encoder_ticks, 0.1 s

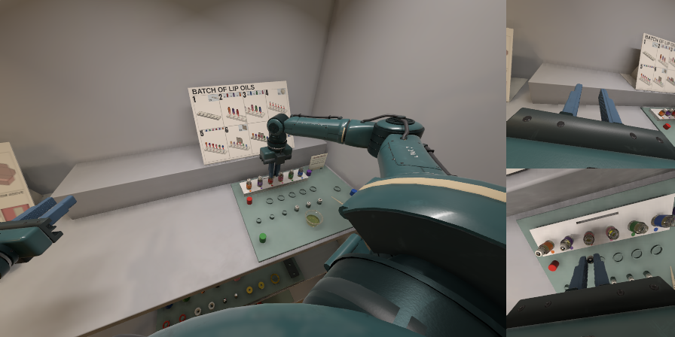R joints 83 69 -91 87 88 -82 36, 465 -438 103, 0 1 -100, -31 -95 -1, 12. L joints -61 136 33 118 -36 -43 -36, 562 141 244, 86 -50 -14, -50 -86 0, 32. Torso joints 416. Base. Head -37 38. Camera 98 -53 537, 63 -48 -61, -61 -79 0
2989,2838,1010,3040,3052,1117,2454,12,1351,3590,2427,3392,1634,1558,1635,32,416,0,0,2048,1622,2478

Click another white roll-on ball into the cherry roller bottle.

2988,2797,1018,2965,3052,1113,2420,8,1351,3590,2427,3393,1634,1558,1635,32,416,0,0,2048,1623,2477
